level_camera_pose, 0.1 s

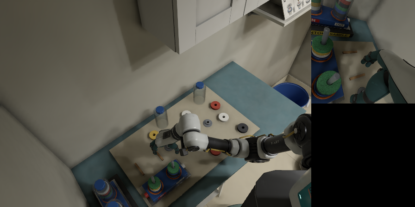R -68 969 460, 0 100 -4, -99 1 11, 79, tips 15 0 124, 24 93 126, 7 93 126, -10 40 62, -21 39 57. Base. Camera 1965, -9 80 60, 99 12 0
R483742365500600496401501511079t500500500i500500500m500500500r500500500l500500500 B500500500

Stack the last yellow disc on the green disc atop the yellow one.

R478748376501600503401500517078t500501500m500500499r500500502l500500502
